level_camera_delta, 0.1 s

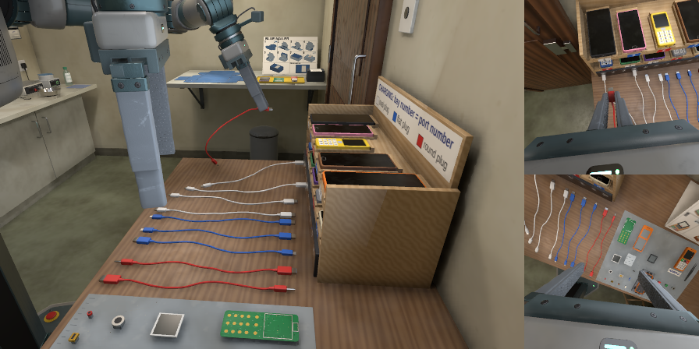R -124 163 346, 0 100 0, 18 0 -98, 128. L 0 213 837, 43 90 -3, -8 0 -100, 15. Camera 416, 0 45 89, 100 0 0

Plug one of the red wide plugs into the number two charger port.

L530545495500500499485
